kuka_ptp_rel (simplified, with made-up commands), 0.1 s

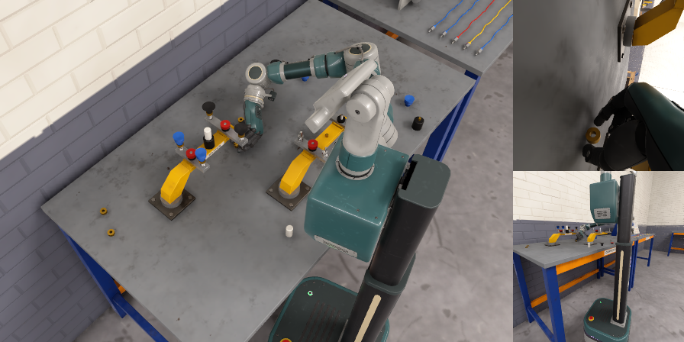R joints 52 67 -71 88 139 -74 -166, 464 -207 874, 42 67 -61, -85 52 -2, 15, tips 15 26 125, 15 69 126, 6 43 74, -10 40 66, -22 39 60. Torso joints 693. Base. Camera -67 661 2155, 27 -51 -82, -89 -45 -2

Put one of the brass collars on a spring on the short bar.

GRIP(7.1)
SET_thumb({thumb_x 0.0, thumb_y 1.2, thumb_z 0.0})
SET_index({index_x 0.5, index_y -2.2, index_z 0.0})
